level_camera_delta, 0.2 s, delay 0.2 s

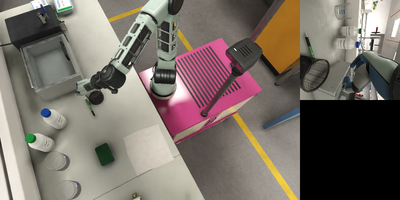R -312 855 425, -49 69 53, -75 -3 -66, 17, tips 14 18 91, 14 60 91, 6 36 62, -8 33 55, -18 33 50. Camera 1027, 1 92 39, 100 -1 0

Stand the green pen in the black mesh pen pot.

R517567437468513474501t500500499i500500500m500500500r500500500l500500500
